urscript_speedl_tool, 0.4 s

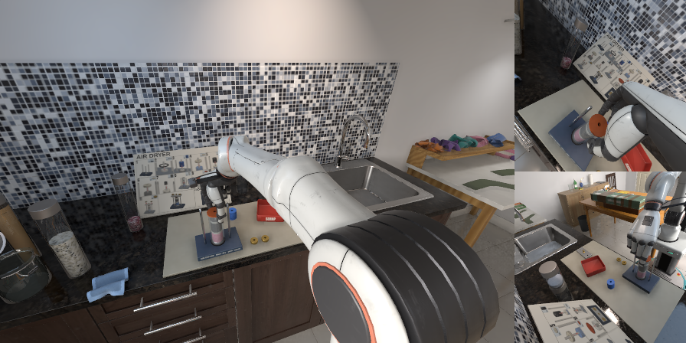R -145 461 587, 0 100 0, -56 0 83, 38, tips 21 26 176, 21 108 178, 9 62 105, -14 57 94, -30 56 85. Camera 618, 0 46 89, 100 0 0

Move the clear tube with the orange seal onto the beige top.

speedl(in_tool([-0.001, 0.001, 0.019, 0.00, 0.00, 0.00]), a=5)
rq_move(184)
set_thumb([0.000, 0.000, 0.000])
set_index([0.000, 0.000, 0.000])
set_middle([0.000, 0.000, 0.000])
set_ring([0.000, 0.000, 0.000])
set_little([0.000, 0.000, 0.000])
